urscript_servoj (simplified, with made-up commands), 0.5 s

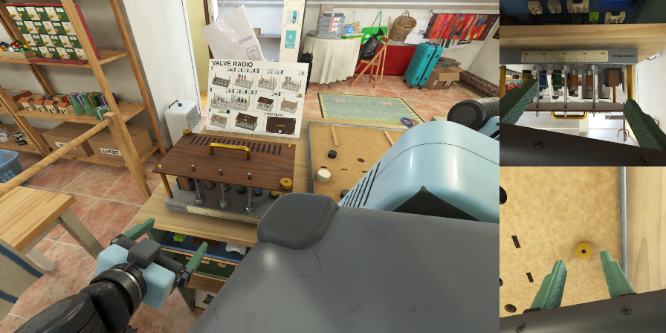R joints -50 31 90 106 81 -99 -73, 1 -680 918, 0 0 -100, -49 87 0, 44. L joints 107 14 -98 117 -156 40 -130, 411 -170 955, 33 -83 -45, 94 26 20, 110. Torso joints 410. Base. Head -55 40. Camera 161 -70 1326, 44 -63 -64, -82 -57 0
right: servoj([-0.8762, 0.5426, 1.5667, 1.8549, 1.4090, -1.7356, -1.2719])
right: rq_move(152)
left: servoj([1.8652, 0.2527, -1.7170, 2.0400, -2.7290, 0.6967, -2.2623])
left: rq_move(0)
set_torso([0.410])
set_base([0.000, 0.000, 0.0000])
set_head([-0.9595, 0.6971])

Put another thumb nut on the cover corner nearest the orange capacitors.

right: servoj([-0.8499, 0.5297, 1.5023, 1.8522, 1.3714, -1.6911, -1.2787])
set_head([-0.9584, 0.6970])
